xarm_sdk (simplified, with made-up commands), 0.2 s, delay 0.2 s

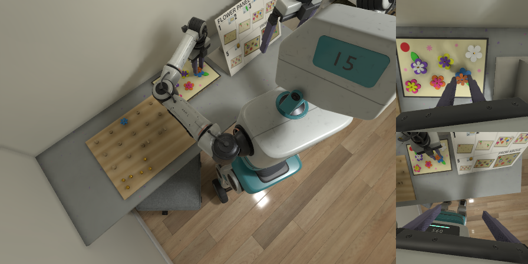R 290 -93 373, 0 0 -100, 0 -100 0, 128. L 536 115 59, -1 0 -100, 41 -91 0, 34. Base. Camera -86 390 930, 33 -13 -94, -43 -90 -2
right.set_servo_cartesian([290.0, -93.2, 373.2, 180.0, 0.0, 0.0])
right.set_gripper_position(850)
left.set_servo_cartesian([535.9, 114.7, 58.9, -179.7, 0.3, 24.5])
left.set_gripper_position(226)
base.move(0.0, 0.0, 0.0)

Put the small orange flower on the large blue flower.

right.set_servo_cartesian([289.7, -93.0, 373.4, 180.0, 0.0, 0.0])
left.set_servo_cartesian([538.1, 110.9, 50.8, -179.9, -0.1, 24.7])
left.set_gripper_position(166)
